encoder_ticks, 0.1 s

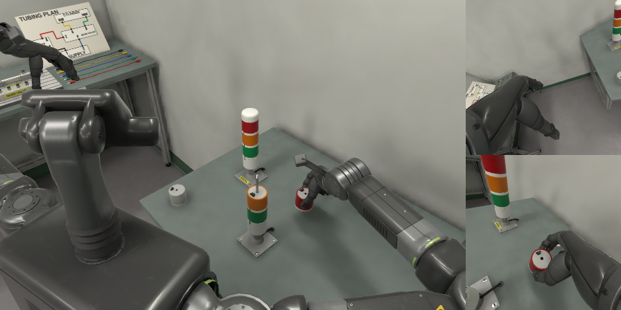R joints 99 59 -93 112 77 -48 55, 513 -157 91, -7 36 -93, 98 20 0, 44, tips 15 16 124, 24 74 125, 6 75 125, -10 41 59, -21 40 53. L joints 98 83 -29 96 88 -116 11, 337 501 359, 0 0 -100, -100 0 0, 96, tips 15 12 123, 21 -106 124, 4 -106 125, -13 -107 122, -28 -104 102. Torso joints 213. Base. Camera -108 -324 732, 66 42 -62, 50 -86 -5
3175,2719,991,3326,2920,1498,2671,44,15,16,124,24,74,125,6,75,125,-10,41,59,-21,40,53,3167,2989,1720,3143,3054,728,2171,96,15,12,123,21,-106,124,4,-106,125,-13,-107,122,-28,-104,102,213,0,0,2048

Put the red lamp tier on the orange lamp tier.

3197,2708,1013,3270,3087,1482,2456,29,16,27,123,23,69,124,6,69,124,-10,41,57,-21,41,52,3157,2994,1721,3146,3056,735,2171,96,15,12,123,21,-106,124,4,-106,125,-13,-107,122,-28,-104,102,215,0,0,2048
